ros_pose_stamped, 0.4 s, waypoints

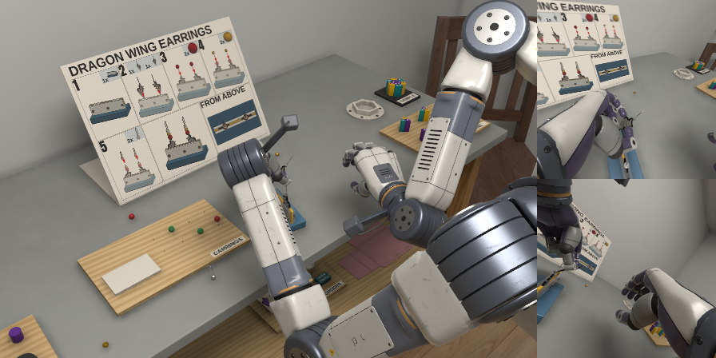R 501 51 99, 73 -18 -65, 65 -11 76, 30, tips 15 24 124, 21 69 125, 4 69 125, -12 70 122, -27 72 109. L 597 159 76, 4 -62 -78, -100 0 -5, 11, tips 17 -29 107, 18 -64 108, 6 -44 64, -10 -42 57, -21 -41 52. Base. Camera -148 599 715, 70 -39 -60, -48 -88 0
right_pose: {position: {x: 0.5009, y: 0.0509, z: 0.0991}, orientation: {x: 0.701, y: 0.579, z: 0.249, w: 0.333}}
right_gripper: {position: 0.0295}
right_thumb: {thumb_x: 0.0148, thumb_y: 0.0245, thumb_z: 0.1245}
right_index: {index_x: 0.0210, index_y: 0.0691, index_z: 0.1252}
right_middle: {middle_x: 0.0041, middle_y: 0.0689, middle_z: 0.1252}
right_ring: {ring_x: -0.0124, ring_y: 0.0700, ring_z: 0.1218}
right_little: {little_x: -0.0272, little_y: 0.0721, little_z: 0.1093}
left_pose: {position: {x: 0.5968, y: 0.1590, z: 0.0762}, orientation: {x: 0.661, y: -0.673, z: 0.250, w: 0.218}}
left_gripper: {position: 0.0107}
left_thumb: {thumb_x: 0.0174, thumb_y: -0.0286, thumb_z: 0.1065}
left_index: {index_x: 0.0177, index_y: -0.0642, index_z: 0.1081}
left_middle: {middle_x: 0.0064, middle_y: -0.0444, middle_z: 0.0640}
left_ring: {ring_x: -0.0096, ring_y: -0.0416, ring_z: 0.0575}
left_little: {little_x: -0.0213, little_y: -0.0411, little_z: 0.0521}
base: {forward: 0.0000, left: 0.0000, turn_left: 0.000}

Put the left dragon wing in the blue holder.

right_pose: {position: {x: 0.5007, y: 0.0509, z: 0.0989}, orientation: {x: 0.701, y: 0.580, z: 0.247, w: 0.332}}
right_gripper: {position: 0.0297}
right_thumb: {thumb_x: 0.0153, thumb_y: 0.0238, thumb_z: 0.1243}
right_index: {index_x: 0.0209, index_y: 0.0693, index_z: 0.1253}
right_ring: {ring_x: -0.0125, ring_y: 0.0705, ring_z: 0.1218}
right_little: {little_x: -0.0274, little_y: 0.0724, little_z: 0.1092}
left_pose: {position: {x: 0.5963, y: 0.1571, z: 0.0717}, orientation: {x: 0.654, y: -0.674, z: 0.261, w: 0.222}}
left_gripper: {position: 0.0000}
left_thumb: {thumb_x: 0.0172, thumb_y: -0.0311, thumb_z: 0.1049}
left_index: {index_x: 0.0177, index_y: -0.0598, index_z: 0.1063}
left_middle: {middle_x: 0.0064, middle_y: -0.0445, middle_z: 0.0640}
left_ring: {ring_x: -0.0098, ring_y: -0.0410, ring_z: 0.0580}
left_little: {little_x: -0.0210, little_y: -0.0411, little_z: 0.0521}
base: {forward: 0.0000, left: -0.0005, turn_left: 0.000}
